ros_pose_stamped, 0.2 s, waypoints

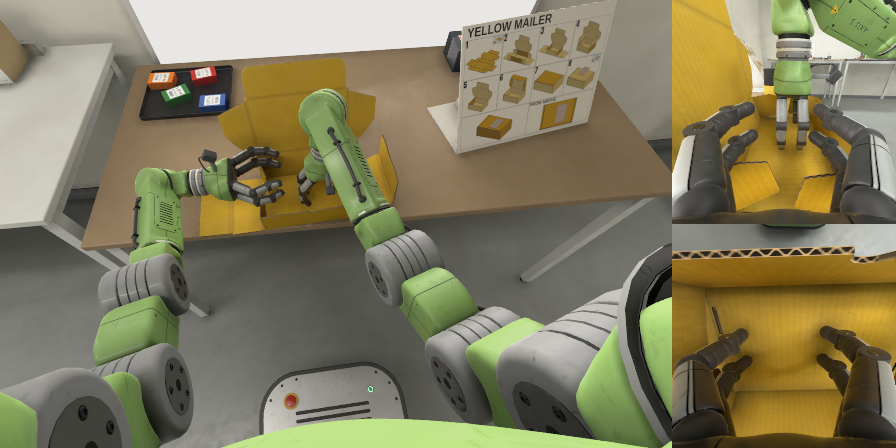R 563 -48 757, 1 1 -100, -3 100 0, 79, tips 18 -47 146, 18 48 146, -18 48 147, -18 -48 146. L 573 65 840, 3 -100 -2, -100 -3 -2, 65, tips 19 40 147, 18 -41 147, -18 -40 147, -18 39 147. Base. Camera 94 -8 1422, 50 -7 -87, -13 -99 0
right_pose: {position: {x: 0.5632, y: -0.0477, z: 0.7573}, orientation: {x: -0.016, y: 1.000, z: 0.003, w: 0.006}}
right_gripper: {position: 0.0789}
right_thumb: {thumb_x: 0.0181, thumb_y: -0.0471, thumb_z: 0.1461}
right_index: {index_x: 0.0184, index_y: 0.0478, index_z: 0.1465}
right_middle: {middle_x: -0.0184, middle_y: 0.0477, middle_z: 0.1468}
right_ring: {ring_x: -0.0184, ring_y: -0.0476, ring_z: 0.1464}
left_pose: {position: {x: 0.5733, y: 0.0652, z: 0.8399}, orientation: {x: 0.509, y: -0.503, z: 0.507, w: 0.481}}
left_gripper: {position: 0.0647}
left_thumb: {thumb_x: 0.0188, thumb_y: 0.0400, thumb_z: 0.1466}
left_index: {index_x: 0.0184, index_y: -0.0407, index_z: 0.1467}
left_middle: {middle_x: -0.0184, middle_y: -0.0397, middle_z: 0.1472}
left_ring: {ring_x: -0.0184, ring_y: 0.0390, ring_z: 0.1470}
base: {forward: 0.0000, left: 0.0000, turn_left: 0.000}

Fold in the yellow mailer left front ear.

right_pose: {position: {x: 0.5614, y: -0.0493, z: 0.7432}, orientation: {x: -0.014, y: 1.000, z: 0.001, w: -0.001}}
right_gripper: {position: 0.0835}
right_thumb: {thumb_x: 0.0181, thumb_y: -0.0472, thumb_z: 0.1461}
right_index: {index_x: 0.0184, index_y: 0.0517, index_z: 0.1478}
right_middle: {middle_x: -0.0184, middle_y: 0.0474, middle_z: 0.1470}
right_ring: {ring_x: -0.0184, ring_y: -0.0534, ring_z: 0.1471}
left_pose: {position: {x: 0.5726, y: 0.0648, z: 0.8307}, orientation: {x: 0.507, y: -0.498, z: 0.510, w: 0.485}}
left_gripper: {position: 0.0524}
left_thumb: {thumb_x: 0.0188, thumb_y: 0.0330, thumb_z: 0.1466}
left_index: {index_x: 0.0184, index_y: -0.0337, index_z: 0.1467}
left_middle: {middle_x: -0.0184, middle_y: -0.0327, middle_z: 0.1472}
left_ring: {ring_x: -0.0184, ring_y: 0.0320, ring_z: 0.1470}
